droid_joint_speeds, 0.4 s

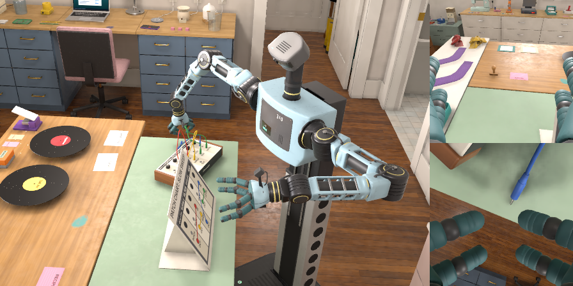R joints -28 106 -44 77 128 -36 -22, 178 -673 50, -19 -10 -98, 97 -20 -17, 26, tips 19 -21 109, 19 21 109, -19 21 109, -19 -21 109. L joints 73 99 -67 119 -60 15 -115, 544 329 481, 88 -45 -15, -45 -89 0, 112, tips 19 66 131, 19 -66 131, -19 -66 131, -19 66 131. Torso joints 784. Base. Camera 1122 1247 1374, -43 -72 -54, -87 50 2

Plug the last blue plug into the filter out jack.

[-0.04, -0.07, 0.00, 0.04, -0.09, 0.31, 0.17, 0.79, 0.000, 0.004, -0.001, 0.000, -0.001, -0.001, 0.000, -0.001, -0.001, 0.000, 0.003, 0.001, 0.00, 0.00, 0.00, 0.00, 0.00, 0.00, 0.00, 0.00, 0.000, 0.000, 0.000, 0.000, 0.000, 0.000, 0.000, 0.000, 0.000, 0.000, 0.000, 0.000, 0.000, 0.000, 0.000, 0.000]
